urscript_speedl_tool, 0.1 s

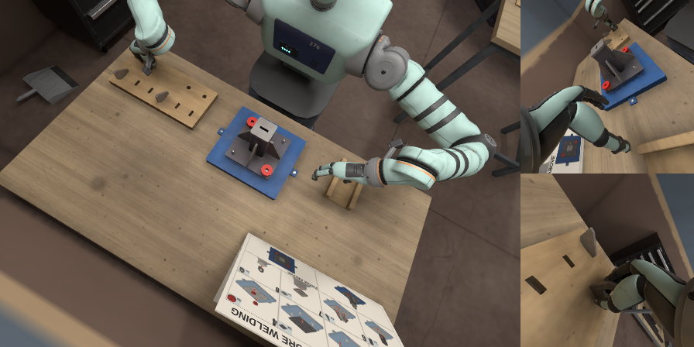R -277 653 562, 9 98 15, -87 0 49, 12, tips 13 27 104, 18 52 105, 4 52 105. L 260 572 176, 0 100 0, 99 0 -16, 70, tips 13 2 105, 18 -81 106, 3 -81 105. Base. Camera 690, 11 95 30, 99 -12 0

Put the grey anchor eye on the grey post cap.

speedl(in_tool([0.000, 0.000, 0.000, 0.00, 0.00, 0.00]), a=5) # right
rq_move(240) # right
set_thumb([0.000, 0.000, 0.000]) # right
set_index([0.000, -0.015, 0.000]) # right
set_middle([0.000, -0.019, 0.000]) # right
speedl(in_tool([0.000, 0.000, 0.000, 0.00, 0.00, 0.00]), a=5) # left
rq_move(33) # left
set_thumb([0.000, 0.000, 0.000]) # left
set_index([0.000, 0.000, 0.000]) # left
set_middle([0.000, 0.000, 0.000]) # left
set_base([0.000, 0.000, 0.00])
